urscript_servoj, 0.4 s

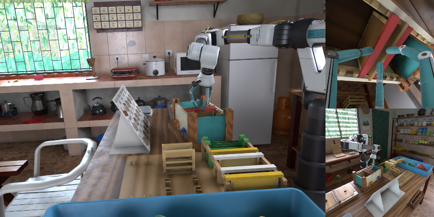R joints 96 64 -104 116 -104 103 -27, 388 -368 175, -9 -42 -91, -19 -89 42, 31, tips 0 -22 199, 19 11 200, -19 11 200. Torso joints 418. Base. Camera 1018 672 496, -36 -90 -26, -92 38 -4
servoj([1.6680, 1.1179, -1.8225, 2.0179, -1.8152, 1.7921, -0.4669])
rq_move(209)
set_thumb([0.000, -0.022, 0.199])
set_index([0.019, 0.011, 0.200])
set_middle([-0.019, 0.011, 0.200])
set_torso([0.418])
set_base([0.000, 0.000, 0.0000])

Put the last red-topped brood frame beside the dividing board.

servoj([1.6720, 1.1427, -1.8222, 2.0203, -1.8221, 1.7921, -0.4913])
rq_move(210)
set_thumb([0.000, -0.023, 0.200])
set_index([0.019, 0.012, 0.200])
set_base([0.000, 0.000, -0.0001])
